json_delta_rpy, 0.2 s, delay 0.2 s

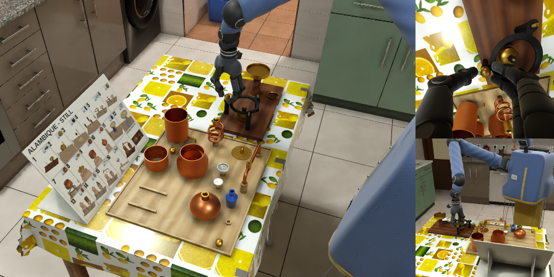R 823 -170 111, 0 0 -100, -100 -9 0, 27, tips 0 -26 176, 15 24 178, -15 24 178. Base. Camera -27 792 1046, 52 -53 -67, -71 -71 0

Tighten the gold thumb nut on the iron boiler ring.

{"arm": {"position": {"x": -0.4, "y": 1.3, "z": 0.1}, "rotation": {"roll": -0.1, "pitch": -0.1, "yaw": 18.2}}}
